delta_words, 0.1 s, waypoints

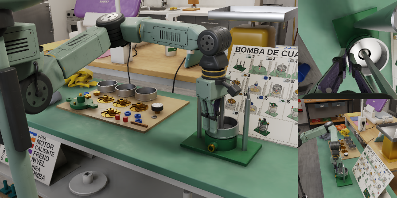R 166 406 828, 1 100 0, 78 -1 62, 4. Base. Camera 495, -1 36 93, 100 4 0

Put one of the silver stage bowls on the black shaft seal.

R right 1 down 3 cw 1 close 4 B501500500
